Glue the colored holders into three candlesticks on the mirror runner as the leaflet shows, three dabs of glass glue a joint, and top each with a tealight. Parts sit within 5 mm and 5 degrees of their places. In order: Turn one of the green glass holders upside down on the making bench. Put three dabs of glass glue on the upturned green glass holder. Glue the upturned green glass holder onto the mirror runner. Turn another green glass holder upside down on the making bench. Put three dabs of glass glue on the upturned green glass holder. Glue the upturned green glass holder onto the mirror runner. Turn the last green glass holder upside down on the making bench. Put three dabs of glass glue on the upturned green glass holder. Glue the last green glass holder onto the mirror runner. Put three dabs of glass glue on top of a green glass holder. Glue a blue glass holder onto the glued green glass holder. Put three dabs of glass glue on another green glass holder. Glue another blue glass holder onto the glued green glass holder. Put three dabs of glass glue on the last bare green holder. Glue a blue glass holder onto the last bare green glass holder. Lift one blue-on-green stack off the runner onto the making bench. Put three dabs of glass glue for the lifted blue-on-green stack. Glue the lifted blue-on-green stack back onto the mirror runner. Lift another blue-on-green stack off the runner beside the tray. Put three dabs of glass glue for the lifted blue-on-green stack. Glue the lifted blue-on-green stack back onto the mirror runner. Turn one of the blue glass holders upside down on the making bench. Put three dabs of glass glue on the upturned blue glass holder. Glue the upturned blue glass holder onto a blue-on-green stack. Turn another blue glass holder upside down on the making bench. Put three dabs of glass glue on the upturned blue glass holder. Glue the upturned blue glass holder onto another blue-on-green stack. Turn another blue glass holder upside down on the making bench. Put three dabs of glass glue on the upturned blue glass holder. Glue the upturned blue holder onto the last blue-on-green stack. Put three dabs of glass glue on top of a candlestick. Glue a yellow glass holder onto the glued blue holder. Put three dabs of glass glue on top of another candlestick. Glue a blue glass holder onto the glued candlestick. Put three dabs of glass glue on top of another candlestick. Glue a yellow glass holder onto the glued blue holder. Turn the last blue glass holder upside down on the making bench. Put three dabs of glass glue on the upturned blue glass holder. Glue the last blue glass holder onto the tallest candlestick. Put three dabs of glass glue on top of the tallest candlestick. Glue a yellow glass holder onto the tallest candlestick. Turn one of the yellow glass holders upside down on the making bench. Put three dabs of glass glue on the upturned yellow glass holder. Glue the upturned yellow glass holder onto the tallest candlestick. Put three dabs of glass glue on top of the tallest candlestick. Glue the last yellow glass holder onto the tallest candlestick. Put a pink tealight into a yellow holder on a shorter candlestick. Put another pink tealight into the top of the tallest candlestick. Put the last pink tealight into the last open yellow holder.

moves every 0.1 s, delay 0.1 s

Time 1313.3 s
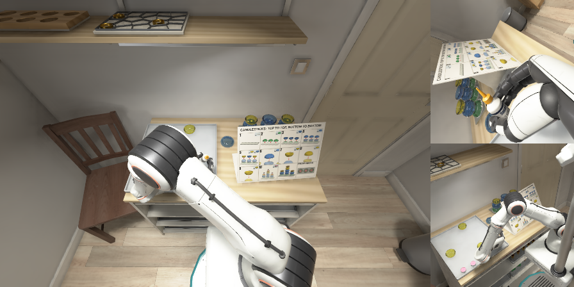C549 R489668374544504590579546460028t521538676i534587678m509589678r485559584l469558576e477565305 E500550

R506493516513507509500
R506494515514506509500
R506494515514506509500
R508494515514506508500
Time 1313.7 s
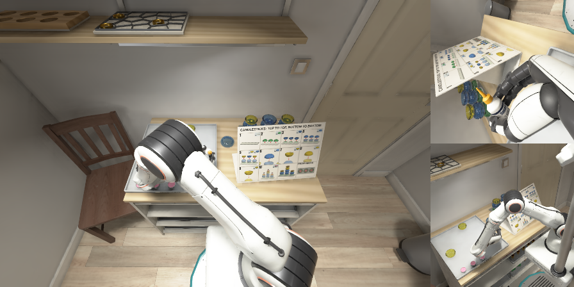C549 R492665382554492584567564463028t521538676i534587678m509589678r485559584l469558576e480566310 E500550

R508492516514505508500
R509493515515505509500
R508493514515505509500
R509495513514504509500
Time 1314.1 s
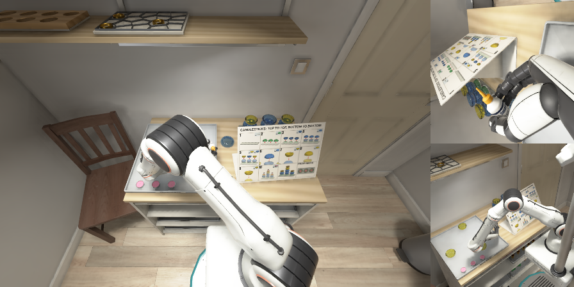C549 R496662388563481575555579474028t521538676i534587678m509589678r485559584l469558576e482567314 E500550

R509495513514504509500
R510494514515504509500
R510494515515504509500
R509495515514504508500
